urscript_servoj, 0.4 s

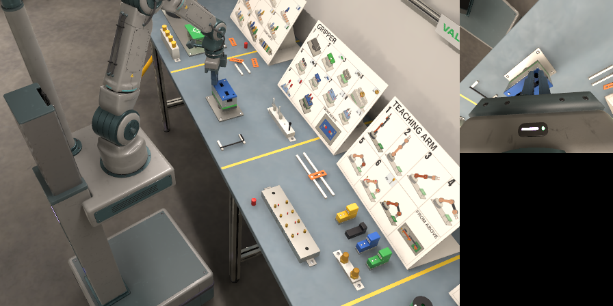R joints -23 24 -9 113 6 43 57, 499 128 104, 0 0 -100, 72 70 0, 8. Torso joints 526. Base. Camera -222 -993 1160, 39 55 -74, 82 -58 0
servoj([-0.4075, 0.4266, -0.1523, 1.9671, 0.0969, 0.7541, 0.9953])
rq_move(235)
set_torso([0.526])
set_base([0.000, 0.000, 0.0000])

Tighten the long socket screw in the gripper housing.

servoj([-0.5916, 0.4495, -0.3820, 1.9659, 0.2411, 0.7676, 1.8458])
rq_move(255)
set_base([0.000, 0.000, -0.0001])
